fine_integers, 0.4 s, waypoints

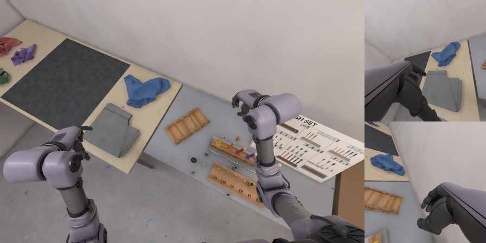R 441 -310 1120, 0 1 -100, 100 0 0, 24, tips 15 27 124, 22 66 125, 5 66 125, -11 40 66, -27 38 60. L 440 311 1122, 0 0 -100, -100 0 0, 71, tips 15 12 123, 26 -104 124, 5 -43 75, -11 -40 66, -27 -38 60. Base. Head -14 68. Camera 216 -13 1685, 37 -9 -93, -23 -97 0
44081,-31026,111986,-22159,-22186,-88,2355,1511,2729,12400,2215,6580,12498,500,6587,12509,-1129,3980,6554,-2709,3786,5963,44026,31110,112174,-22213,22210,10,7115,1499,1229,12298,2582,-10440,12446,500,-4334,7473,-1131,-4011,6600,-2706,-3775,5986,0,0,0,-2364,11820

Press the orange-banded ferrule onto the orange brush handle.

44081,-31026,111986,-22161,-22185,-65,2395,1508,2554,12399,2257,6561,12495,500,6644,12499,-1143,3975,6517,-2742,3798,5909,44081,31086,112104,-22213,22212,-3,7141,1501,1198,12309,2592,-10543,12443,500,-4332,7461,-1113,-4023,6571,-2679,-3730,5997,-870,-467,-1428,-2364,11820
